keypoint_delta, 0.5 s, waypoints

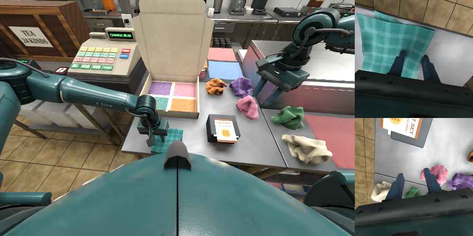R 306 292 321, 0 100 0, -41 0 91, 44. L -88 481 256, 5 100 -1, -99 5 10, 37. Base. Head 0 52. Camera 496, 0 79 62, 100 0 0

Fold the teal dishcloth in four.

R500500500 L501474500492500500502501499 B500500500 E499500
